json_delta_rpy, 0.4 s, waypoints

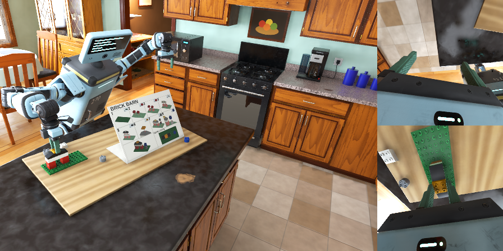R 333 -654 108, 0 0 -100, 93 -37 0, 31. L 470 303 292, 0 0 -100, -47 -88 0, 110. Base. Camera 1223 -1454 831, -26 85 -47, 94 33 7

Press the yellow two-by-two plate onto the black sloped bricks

{"right": {"position": {"x": -0.1, "y": 0.0, "z": -3.0}, "rotation": {"roll": 0.0, "pitch": 0.0, "yaw": 0.5}, "grip": 0.48}, "left": {"position": {"x": 0.3, "y": -0.4, "z": 0.7}}}
